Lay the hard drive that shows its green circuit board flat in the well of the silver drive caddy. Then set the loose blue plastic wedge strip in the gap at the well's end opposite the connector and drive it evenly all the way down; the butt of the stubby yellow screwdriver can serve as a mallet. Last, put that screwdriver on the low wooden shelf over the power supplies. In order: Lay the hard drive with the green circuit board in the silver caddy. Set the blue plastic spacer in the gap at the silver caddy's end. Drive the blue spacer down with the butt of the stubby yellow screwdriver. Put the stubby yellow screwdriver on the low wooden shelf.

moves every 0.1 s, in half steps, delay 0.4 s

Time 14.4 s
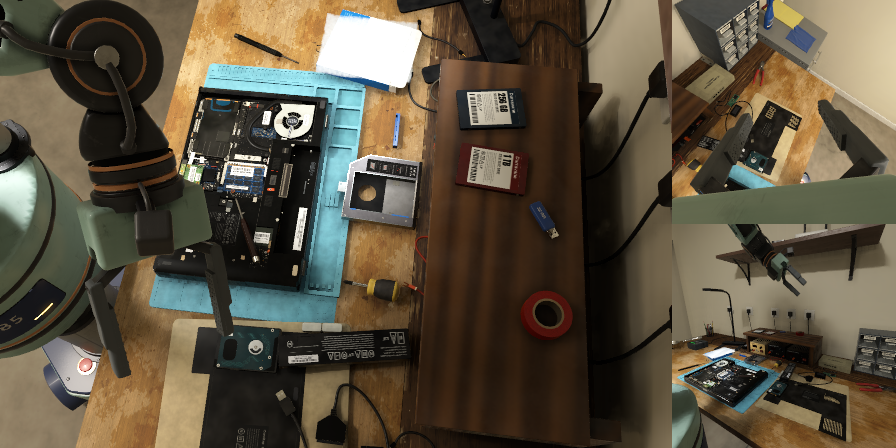C567 R460627275510566426420461454080e365553321

hold
R500518504502494498500
R502548508506486496500
R504582512510476496500
R505606516512468494500
R505620520514464492500
R501624522514464492500
R499624524514464492500
R497624526514464492500
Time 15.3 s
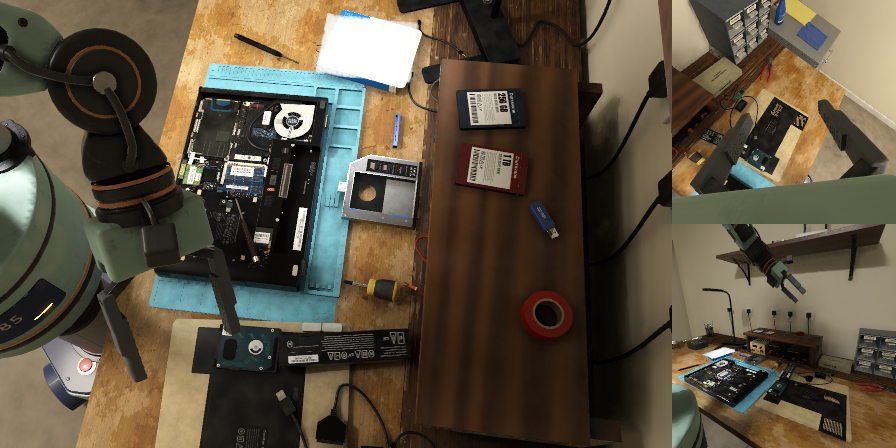C567 R460636276519568430424465446080e365553321

R495620528514464492500
R491618528514464494500
R487618528514466494500e541532422
R483620529514466494500
R483620531514466492500
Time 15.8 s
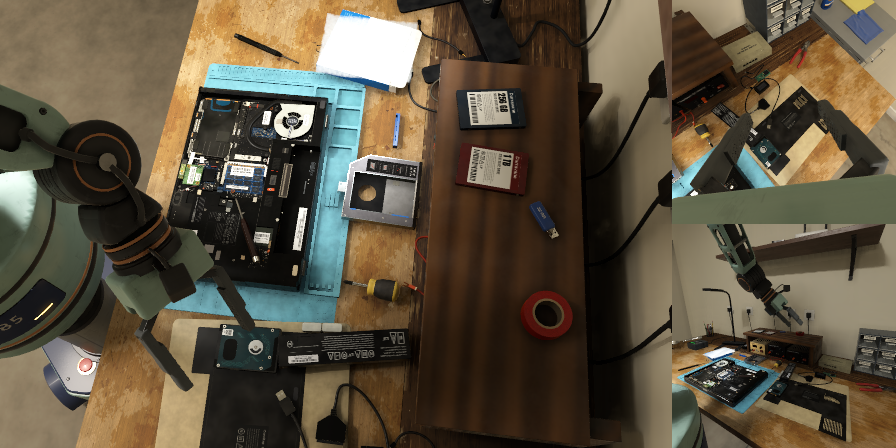C567 R460666282543573446442477422080e369555315

R481618531514466492500
R479616535512466492500
R475614535512468492500
R475604533512470492500e523620359
R479586527510476494500e495626360
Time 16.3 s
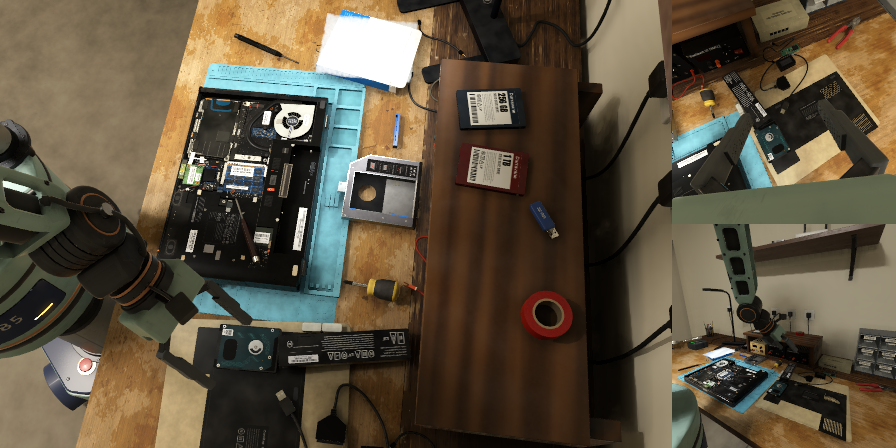C567 R457691287556575465461486409080e377562299

R479570523508480496500e463642351
R481560519506484496500e432666346
R481556517506486496500e411686355
R483554517506486496500e402692379
R488538512504490496500e421648421
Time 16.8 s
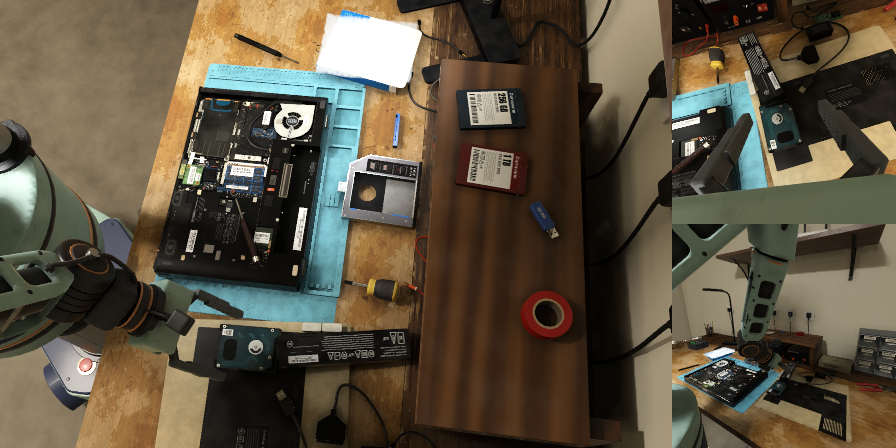C567 R452714294566574485482496402080e384586267

Re455582462
R498504502
hold
hold
hold
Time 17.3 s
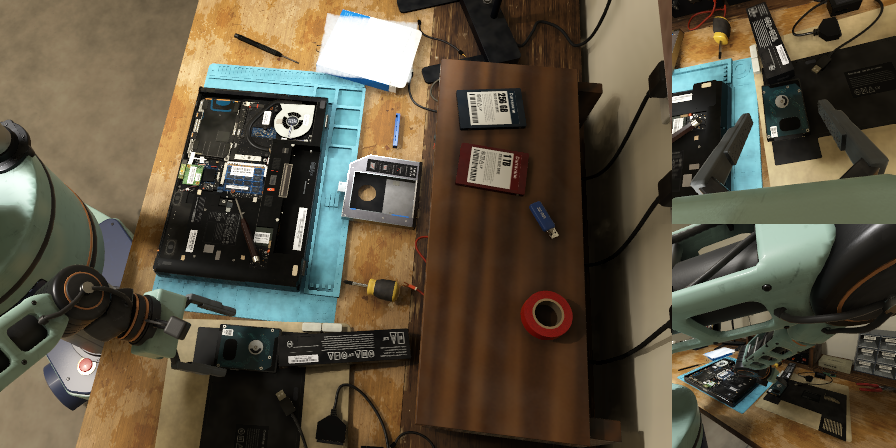C567 R449725297569573494491500400080e367623239

hold
hold
R500500506
hold
hold
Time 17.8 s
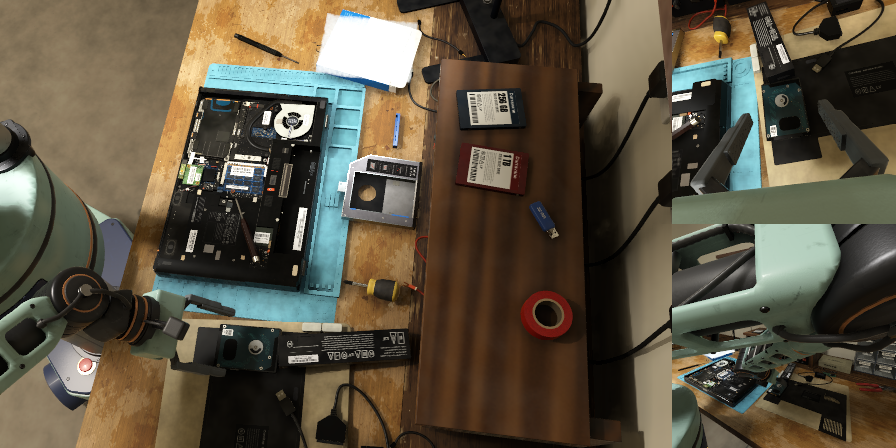C567 R449726297569572494491500400080e364627237

hold
R500498498
hold
R502506498e494516494
R504526500e485564485
R504544502e471608475
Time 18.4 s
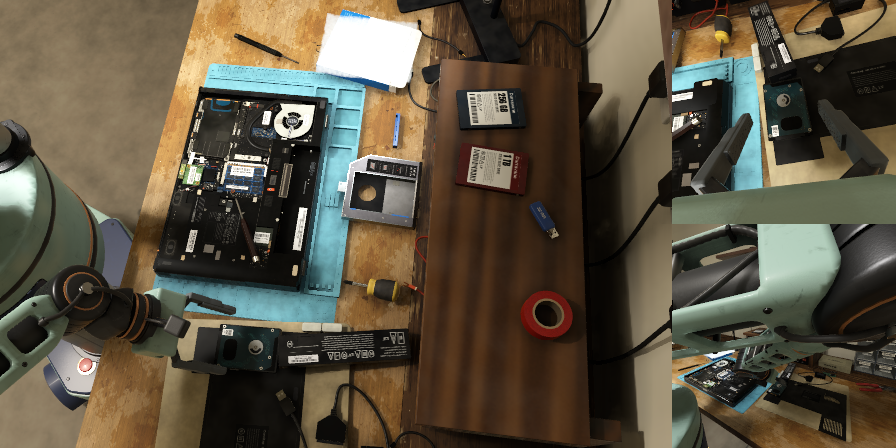C567 R449726298569572494492500400080e365627237

R504550502e461628475
R502544500e455624482
R502534500e458602490
R500524500e468572495
Re482540499
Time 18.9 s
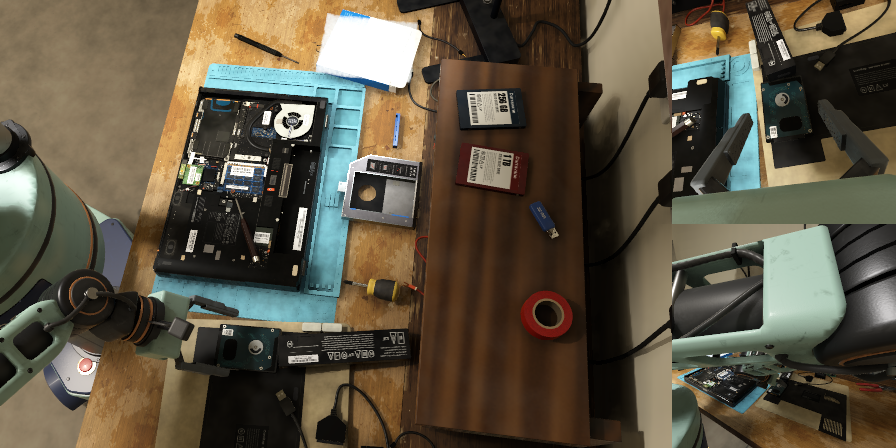C567 R449731298569572494492500400080e361642234

hold
hold
hold
hold
hold
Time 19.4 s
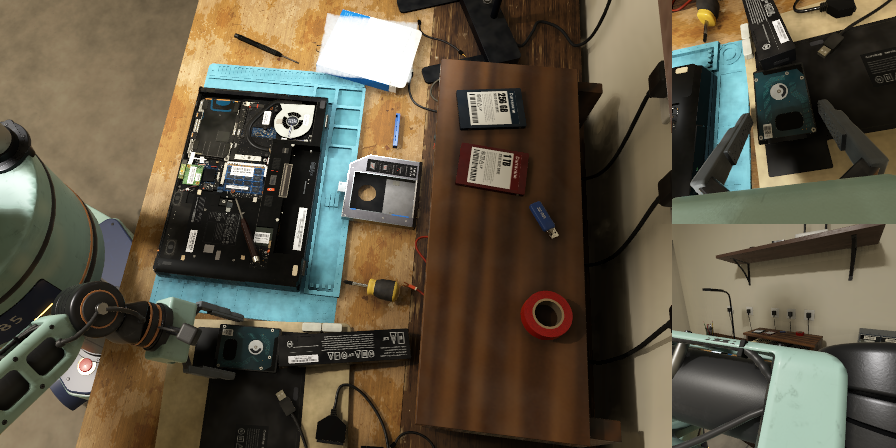C567 R450737298569572494492500400080e355657232

R498500500
R498500498
hold
hold
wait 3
R500500500500500500480
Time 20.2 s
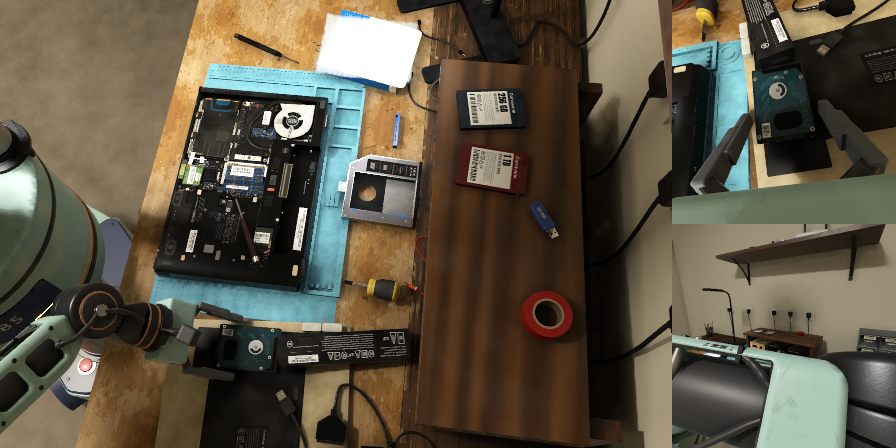C567 R450737297569572494492500400080e354657232

R500500500
R500500498
hold
hold
hold
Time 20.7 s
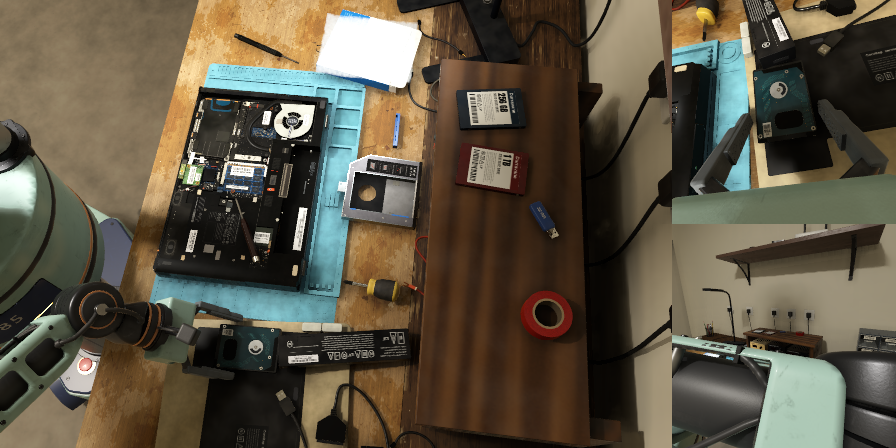C567 R449737298569572494492500400079e354657233

R494498502e492510500
R480494503e474516499
R474478507e464514497
R484448507e478478497
R513426516e520450501
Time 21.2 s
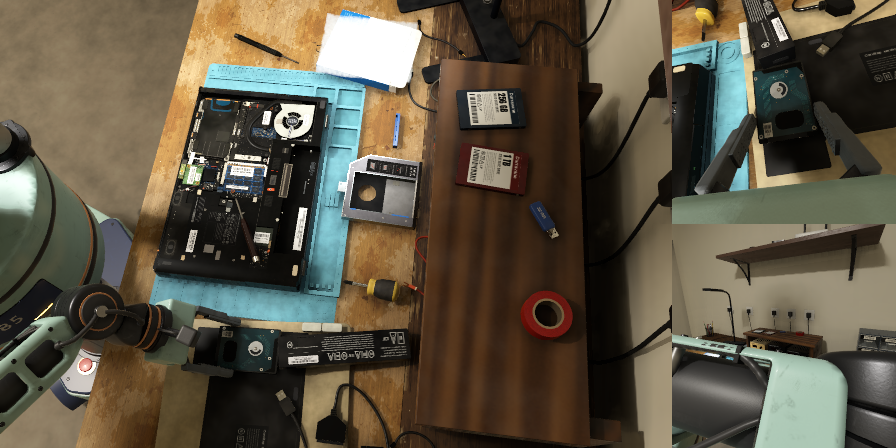C567 R449737297569572494492500400069e354657232

R551422530e572446505
R582438551500502500500
R598462567500504500500e641496527
R601484578500504500500e650516541
R599500585500506502500e650532553
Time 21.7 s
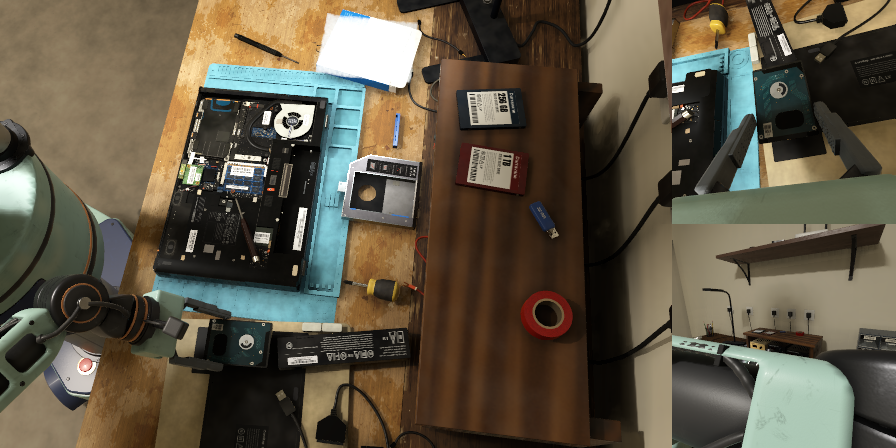C567 R449726300569573494492500400069e354652232

R597506587500506502500e646530565
R595510587500508502500e634528567
R595508585500508500500e625528576
R595508585500506500500e615522580
R589508581500506502500e601520578
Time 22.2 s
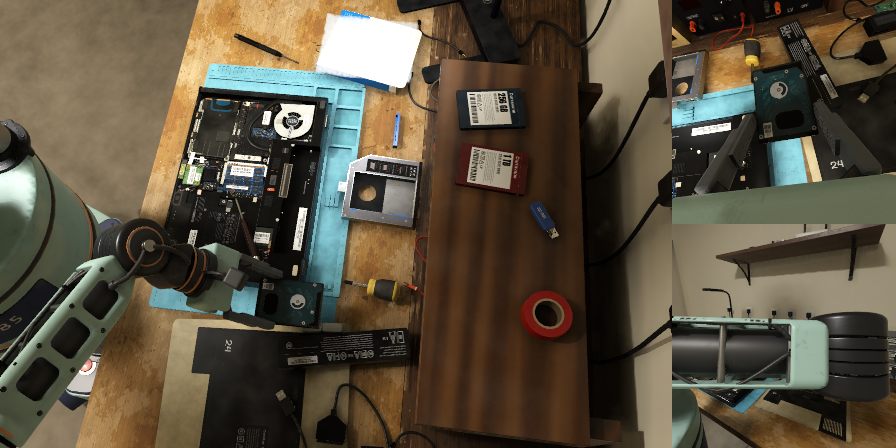C567 R471723317567574492488500401069e387654242

R574506567500506502500e581514569
R554502548e554510550
R529500525
R510500510
hold
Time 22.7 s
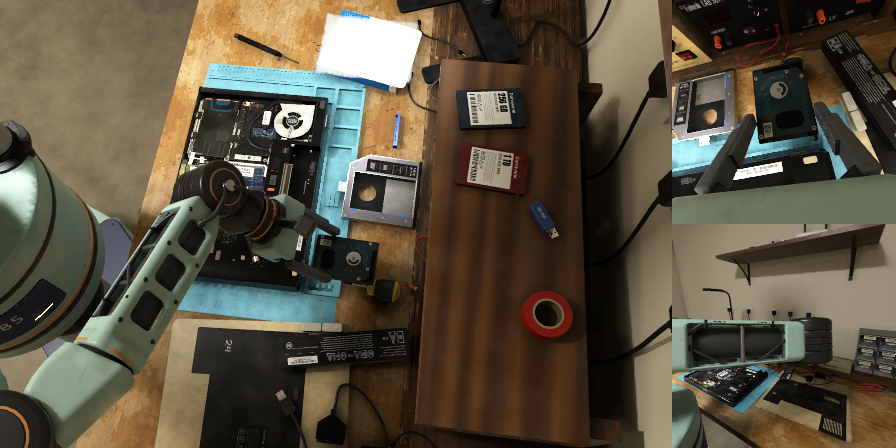C567 R490725333565575488483500401069e408658256

hold
hold
R509502526500500502500
R520506555502498506500e540510547
R531510593502498510500e561510572
R538512611502496510500e569512592
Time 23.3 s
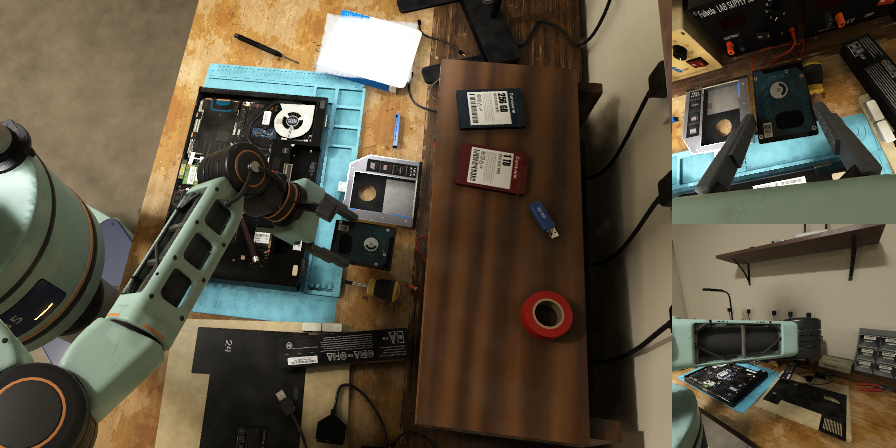C567 R495725338565575488482500402069e415660263

R538514615502496510500e568512598
R534520603502496510500e555518590
R520528569e534522563
R509532538e515524533
R500532512
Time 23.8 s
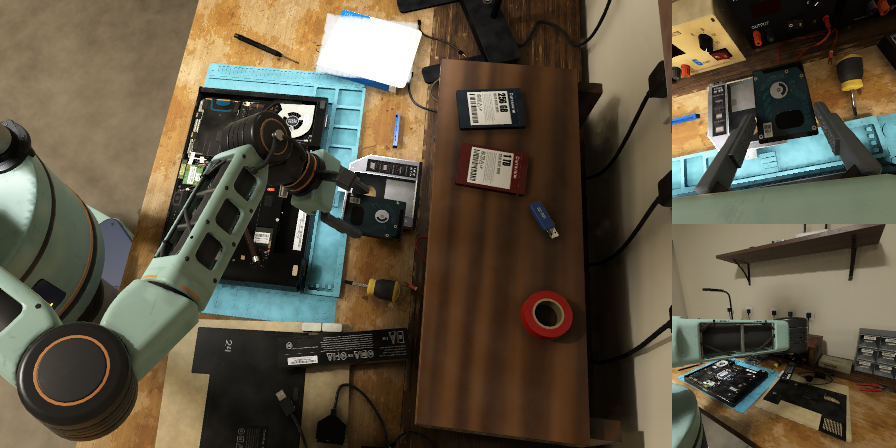C567 R502728356560579490484500401069e427662278

R496528504500500500500
R492518502
R488510500
R490502500
hold
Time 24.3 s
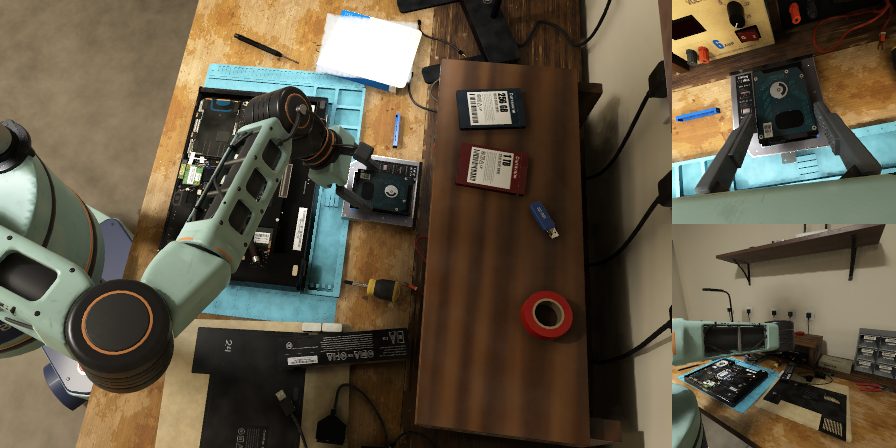C567 R505735365558581491485500401069e432666287

hold
hold
R500498500500500500514
R500498500500500500505
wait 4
R498486500500500500506
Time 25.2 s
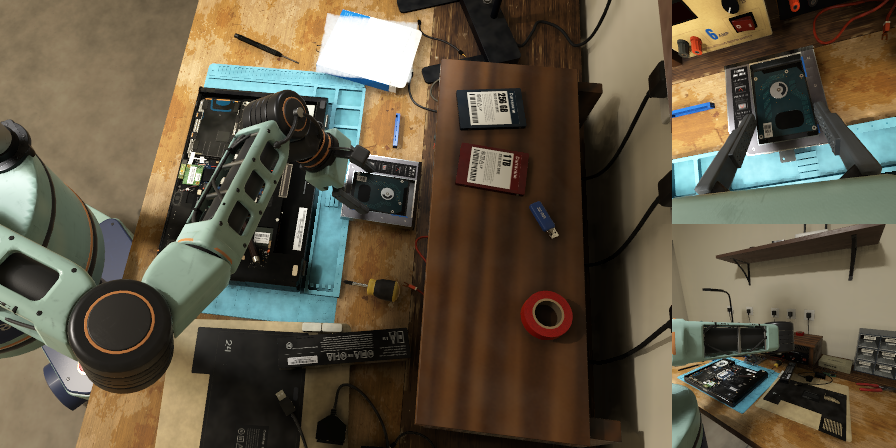C567 R503736366558581491484500401069e432666287

R498462500e500482494
R507444518500500496500e508476510
R518444547500498488500e519480533
R529460581497498480500e532490567
R536480603495496476500e537502587
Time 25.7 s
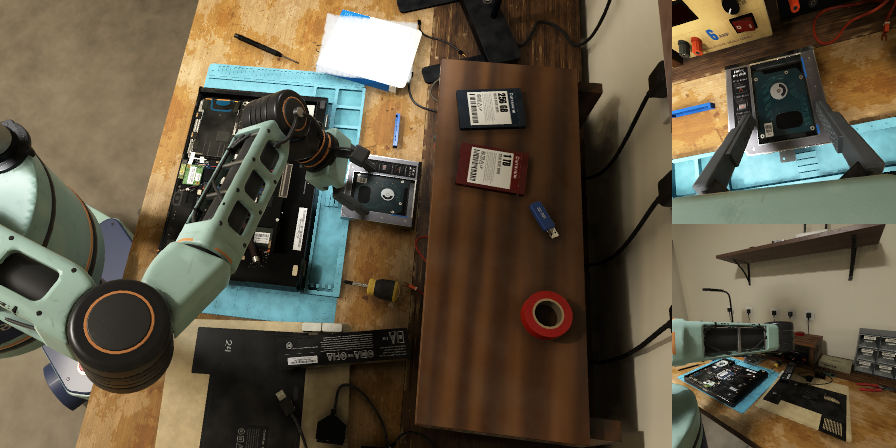C567 R503736366558581491484500401074e432666287

R538496613495496472500e538514605
R538506615495496472500e536502613
R536506605497496474500e530490607
R529504585497498478500e523478593
R520500557499498484500e514482566
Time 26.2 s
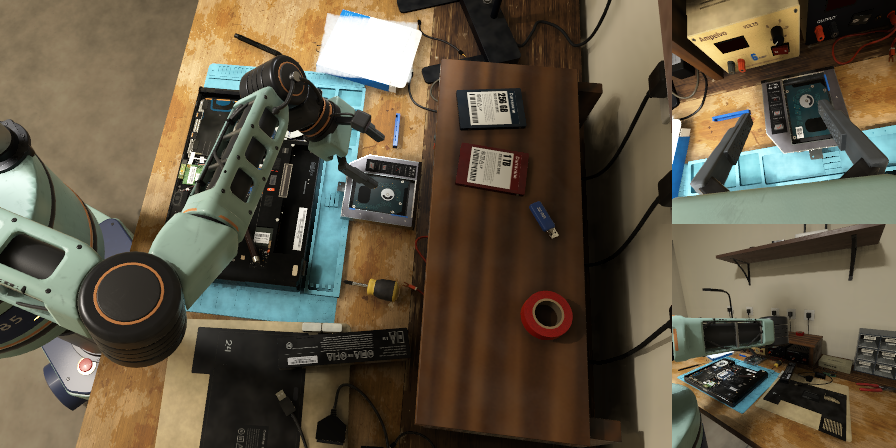C567 R508726377565575491486500401080e437663296

Re507488534
hold
hold
R500500500
hold
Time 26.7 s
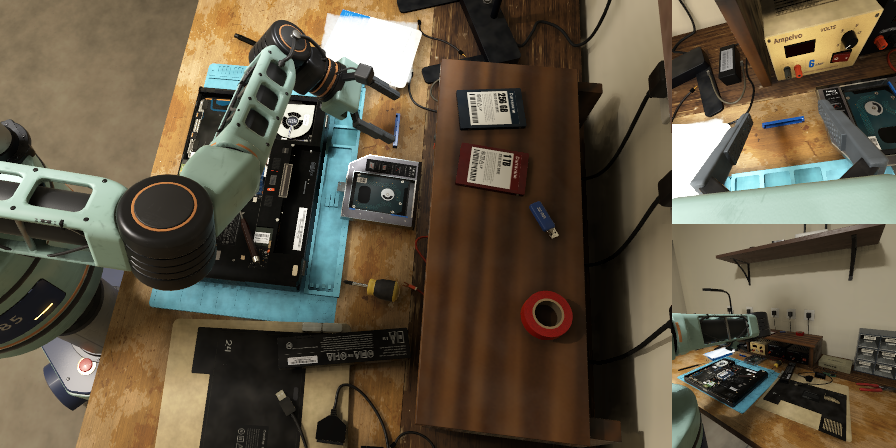C567 R515727398578562490488500401080e443661318

R504512500e500500504
R512532498e503496516
R516548497498500500500e503498522
R514552498
R506546500
R502536498e500508512
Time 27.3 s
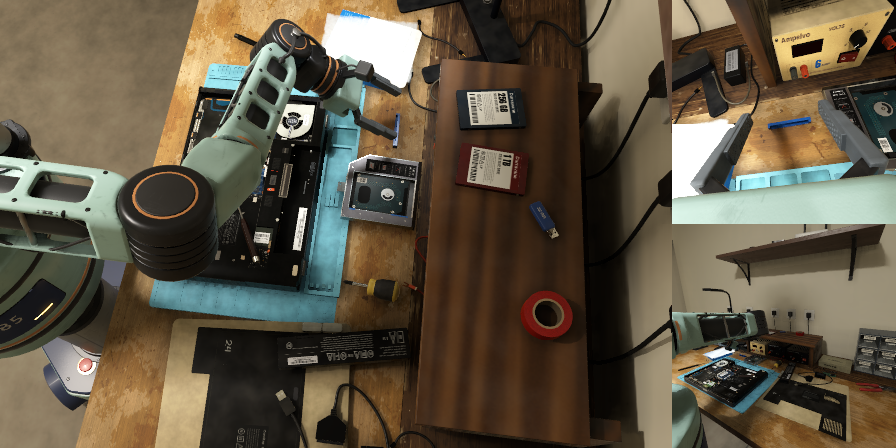C567 R516728399579561491488500401080e443660319

R500524500e500500508
Re500496504
hold
hold
R500498500500500500480
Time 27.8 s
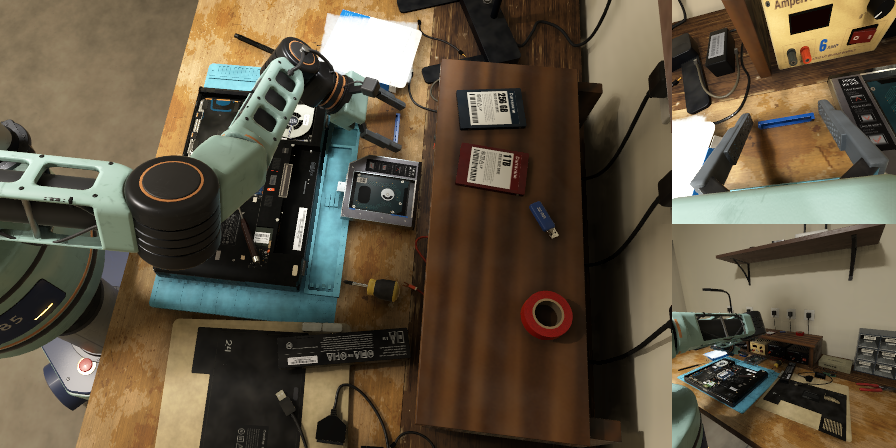C567 R518738399579561490488500401080e443662323

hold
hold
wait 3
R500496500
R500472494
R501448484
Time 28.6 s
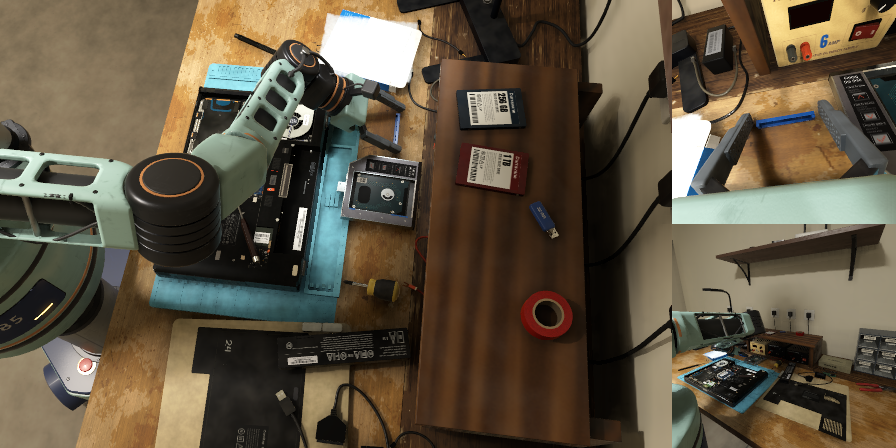C567 R518739399579561490488500401069e444662324

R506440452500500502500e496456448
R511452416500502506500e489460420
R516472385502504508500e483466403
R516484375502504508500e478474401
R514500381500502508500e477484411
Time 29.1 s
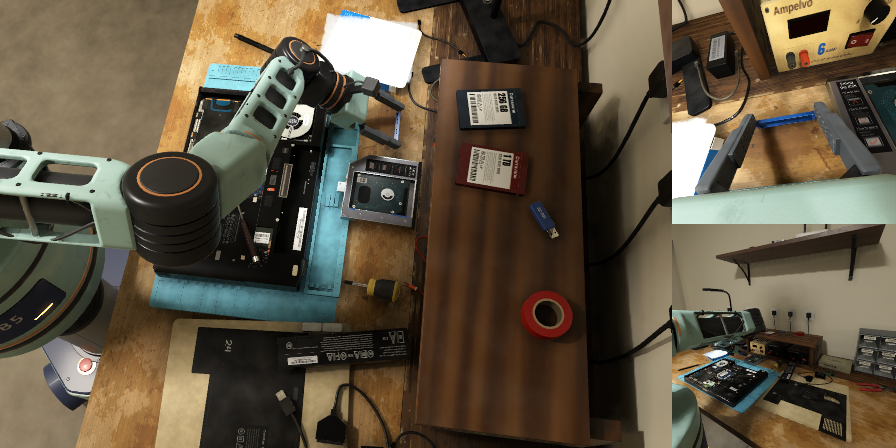C567 R518734397579561491488500401069e444656320

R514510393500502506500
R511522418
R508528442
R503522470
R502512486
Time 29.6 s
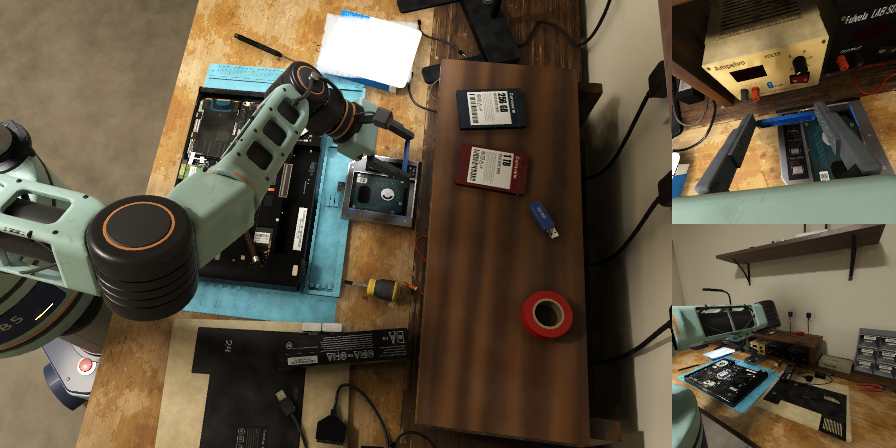C567 R521729375575565490486500401070e440651303

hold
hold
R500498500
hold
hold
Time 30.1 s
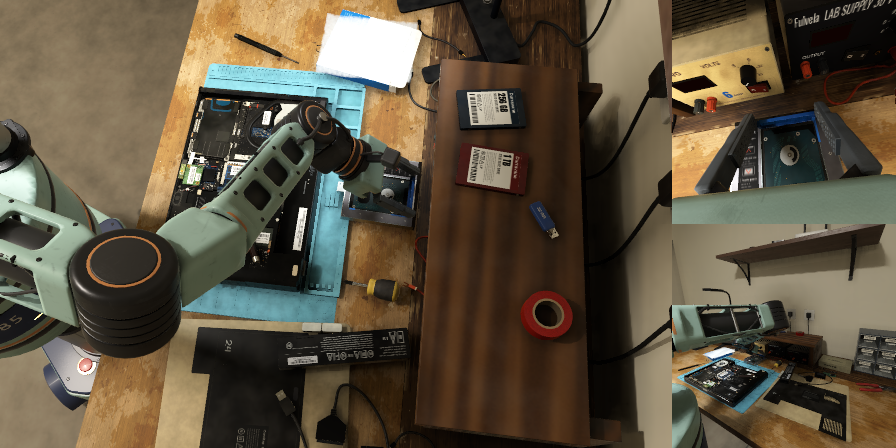C567 R523734363574566489486500401069e437652295

hold
R500496500
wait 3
R496508502
R494518504e504518502
R494522504e504520502
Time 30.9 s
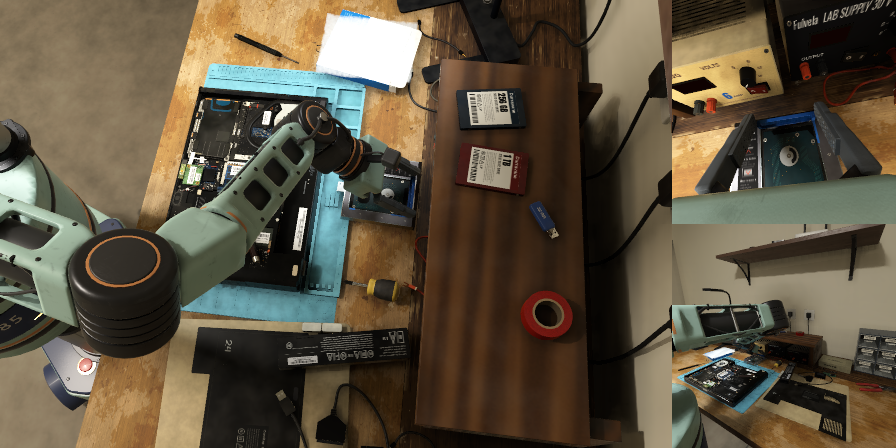C567 R523733363574566489486500401069e437651295

R496516502e504516502
R494508502e500510500
R492504502500500502500
R498502502
R508500500
R512500500
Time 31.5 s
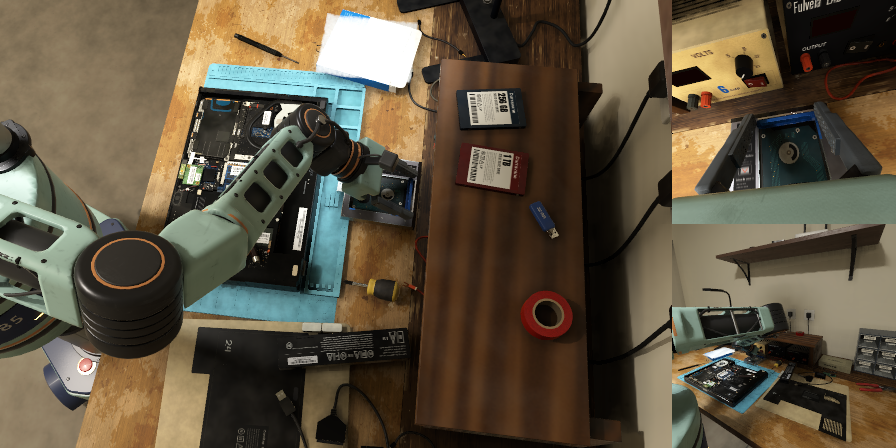C567 R522736363574566489486500401069e437654296

R510504498
R504506498
R502508498
hold
hold
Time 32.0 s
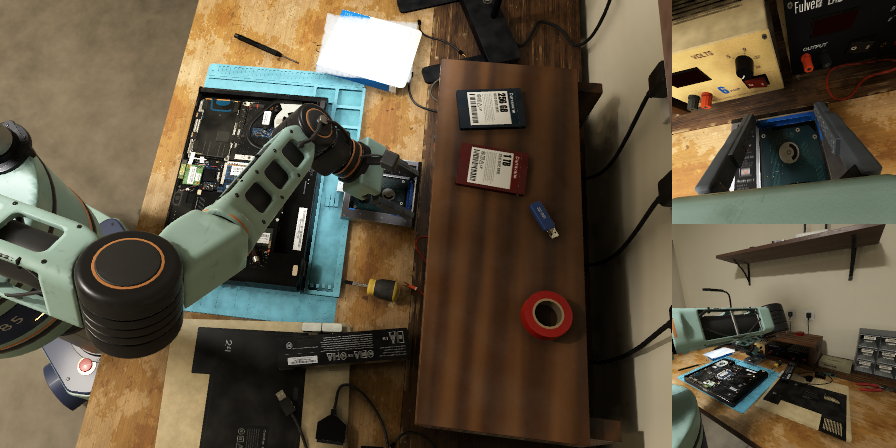C567 R523736363574566489486500401069e437654296

R500500498
R498496498
R498498498
R498502500
R500504500
R498504500
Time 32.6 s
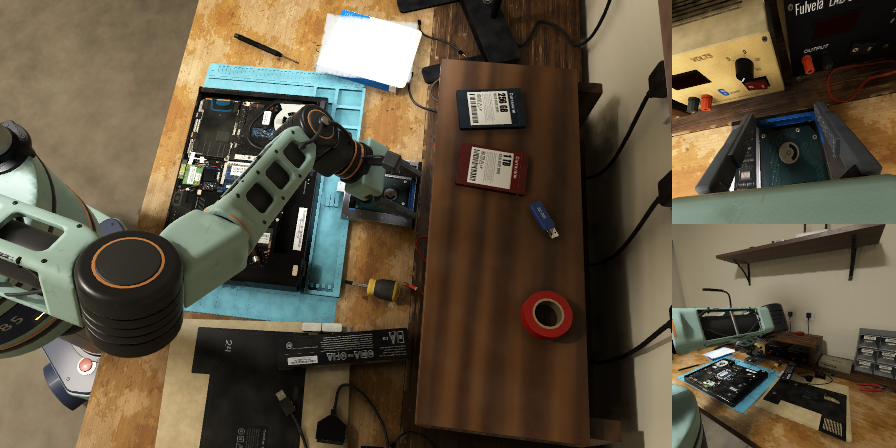C567 R524736363574566490486500401069e437654296

R496504500
R492504500
R488504502
R488502502498500502500
R490502502
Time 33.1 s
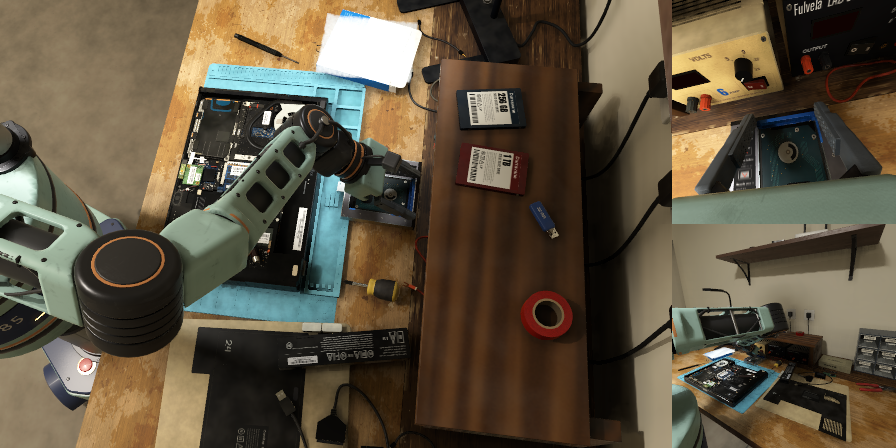C567 R523736363574566489486500401069e437654296

R494500500
R496496500
R498492500e500496496
R502490500e498500498
R506492500
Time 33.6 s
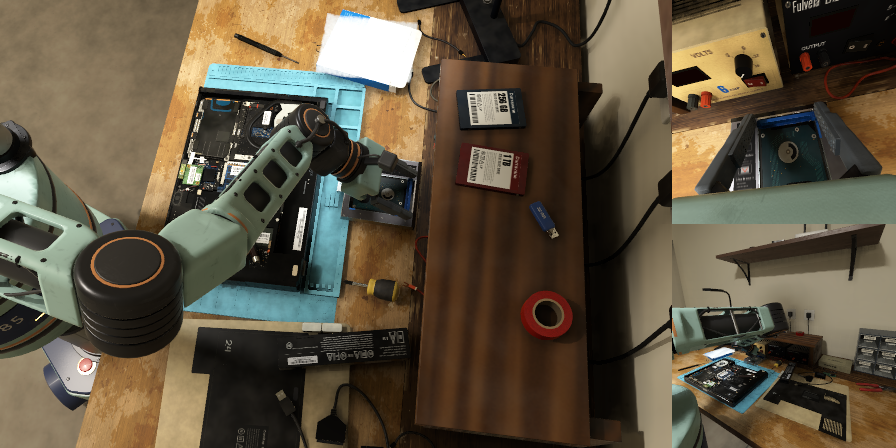C567 R522736363574566489485500401069e437654296

R510496500
R508504500
hold
hold
hold
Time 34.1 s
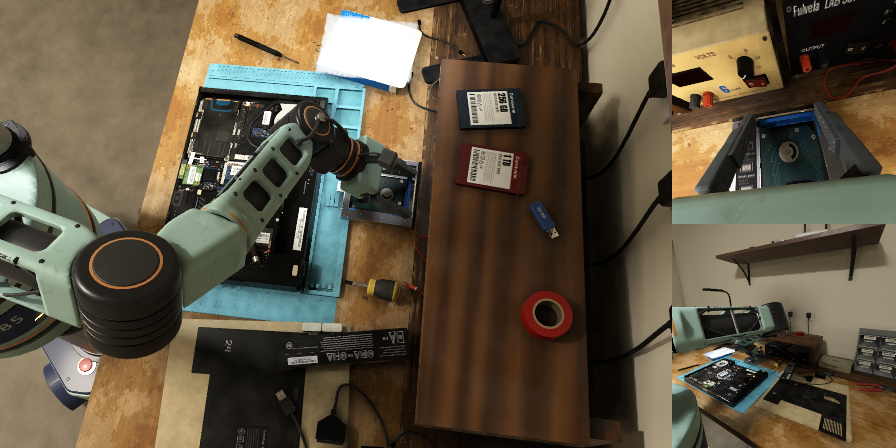C567 R522735363574566489485499401069e437653296

R500502500
R500506500
R502508500
R502506500
R502504500
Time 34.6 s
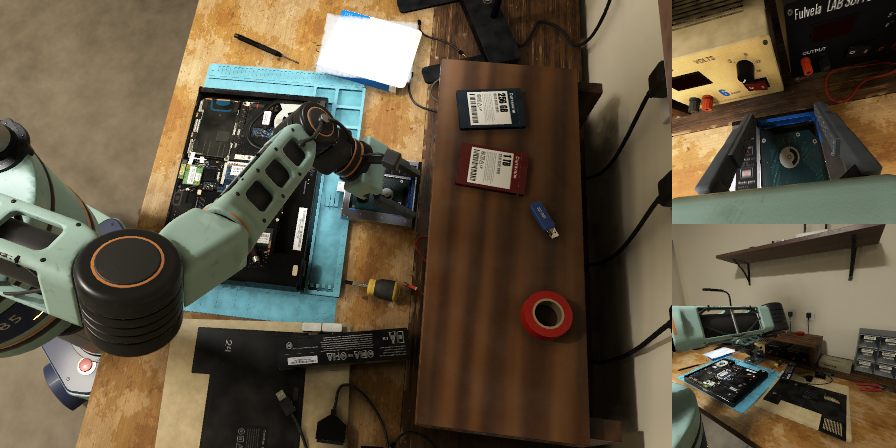C567 R523735363574566489485499401069e437653296

R500504500
hold
hold
hold
hold
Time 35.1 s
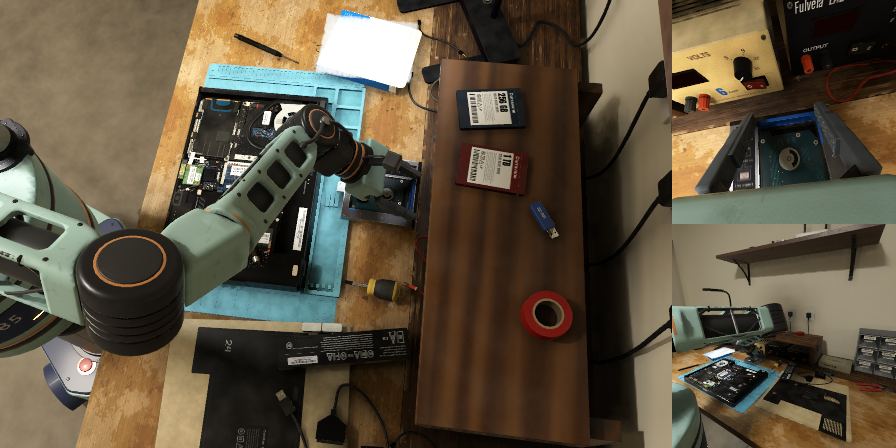C567 R524737363574567489485500401069e437654296

hold
R500500500500500500514
R500500500500500500505
hold
hold
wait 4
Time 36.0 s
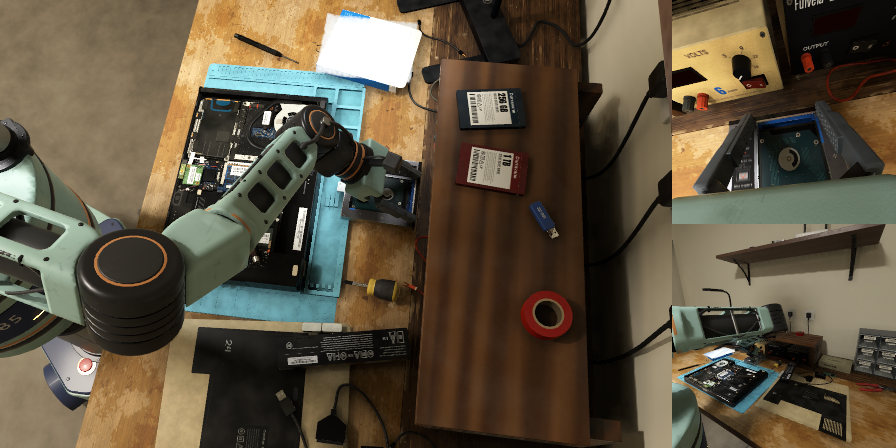C567 R524737363574566489485500401080e437654296

R494484500
R486460500e498476490
R480444497508506502473
R476450489522518505500
R477466479538530511500e480502453
R479482473549538514500e474522445
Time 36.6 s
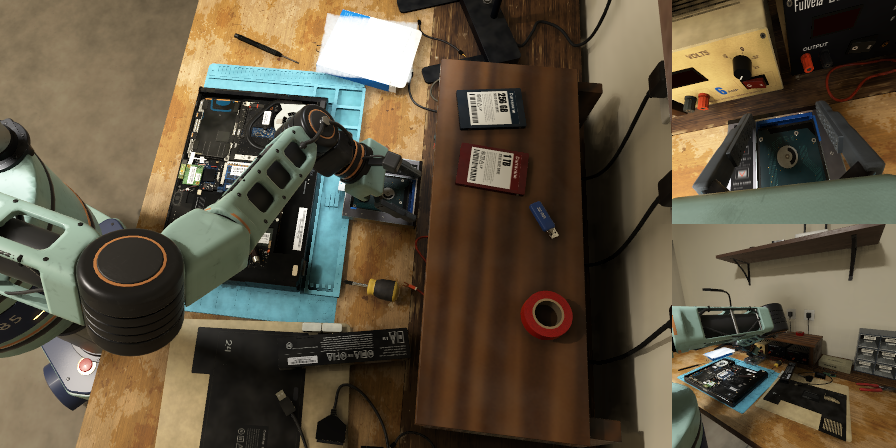C567 R523736363574566489485499401074e437654296

R483494469557544516500e470534441
R485498467559546516500e466544441
R485496467559550516500e466542445
R485498467555552516500e466544451
R485500467553554518500e471544461
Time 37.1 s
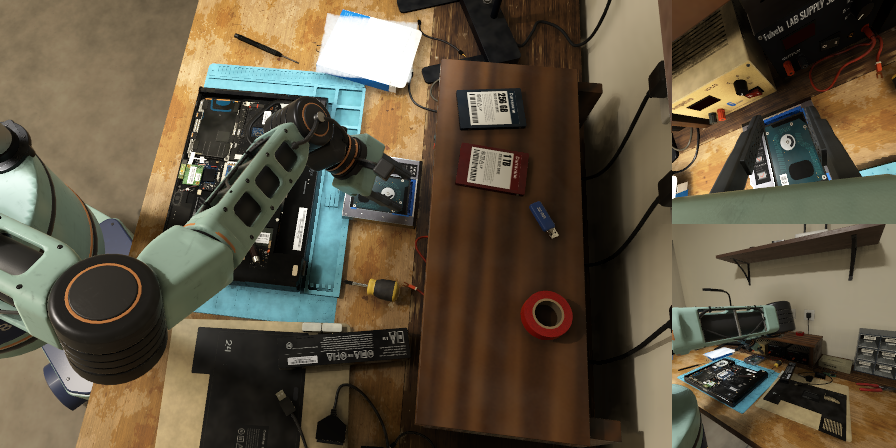C567 R518728359566575493463524410047e432653286

R487500466549556518500e471544465
R489500464545560518500e477542477
R489502464541562519500e479538481
R489502466539564521500e484532487
R489500464535564521500e488532492
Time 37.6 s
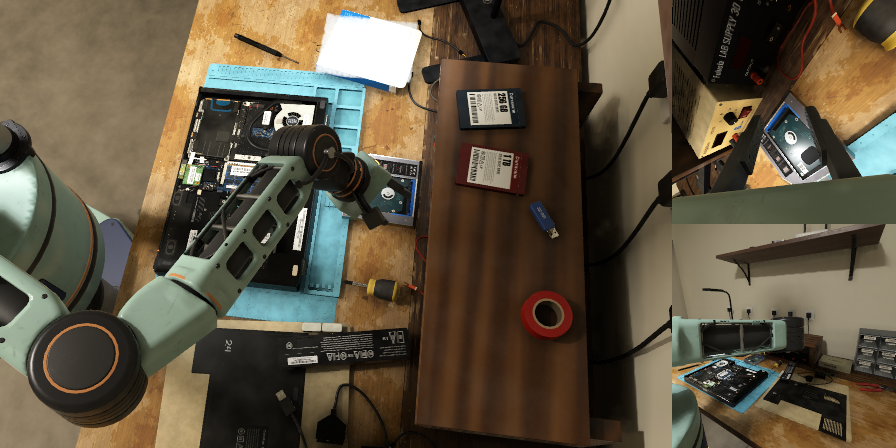C567 R515727351555583502429548449047e425663275

R491500466533566521500e490526494
R491502468531568521500e492526498
R493504466529570519500e496504496
R493504466527570517500e498490494
R493504466525570517500e498490494
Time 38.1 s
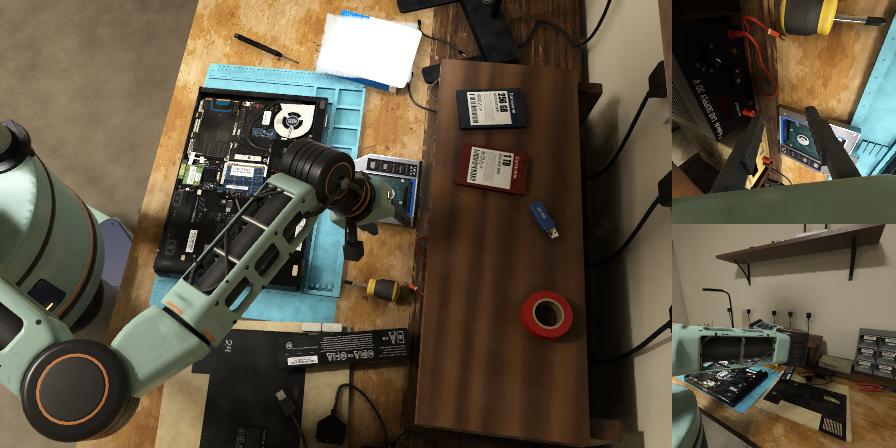C567 R512728344545589504411545498047e422669272

R493502466523572515500e498504498
R495502466521572515500e498514502
R495504466518574513500
R495506468516574513500e504490502
R497506468514576511500e506482502
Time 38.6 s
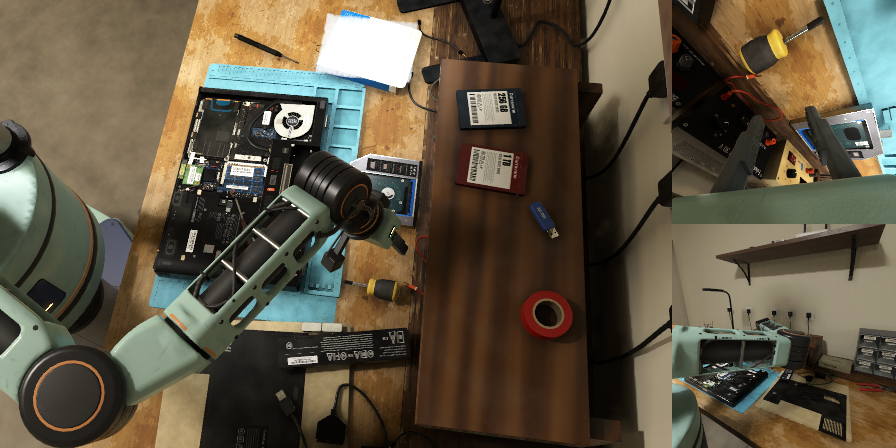C567 R511729337533594503420527554047e421671271

R497504468512576512500e506488504
R495504468512574512500e504504506
R497504472512570512500e502510506
R497504474510564510500e502510506
R497504480508552510500e502508506
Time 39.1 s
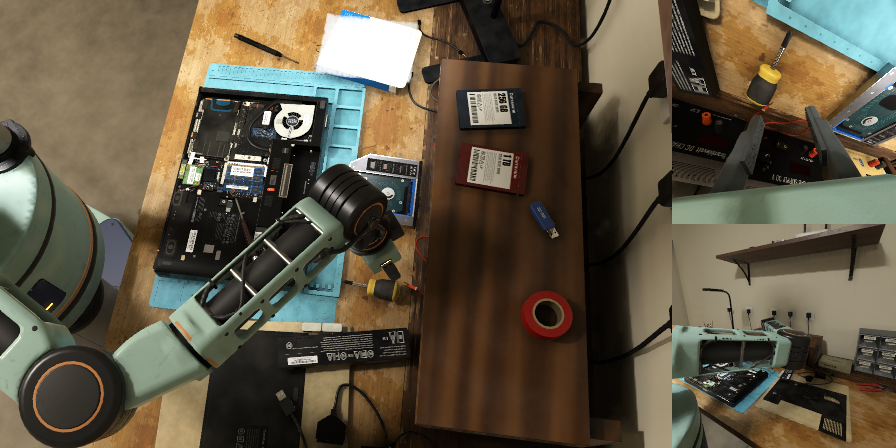C567 R510730329524597499461510592047e421671272

R497502484506538506500e500506502
R498500490504524504500e502502502
R500500494502512502500e500502500
hold
hold
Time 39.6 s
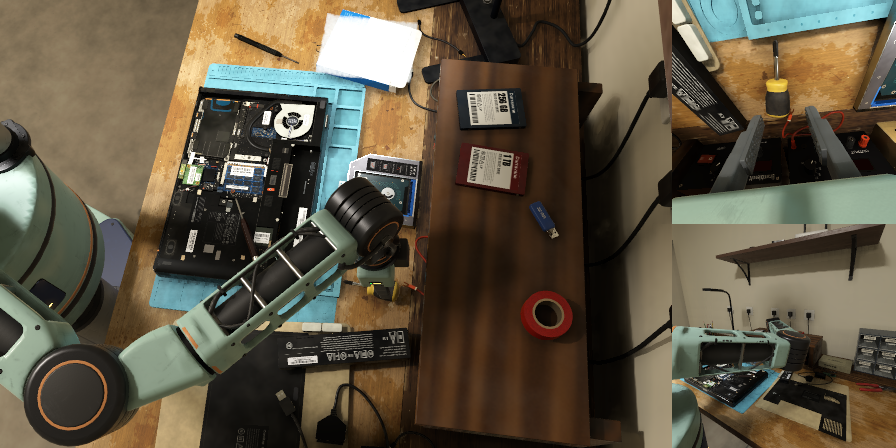C567 R509731323515599498509501600047e422672273

hold
R498518500500506500500e500498500
R496536500500512500500e500492498
R496546498498514500500
R498544498500510500500
R498538500500506500500
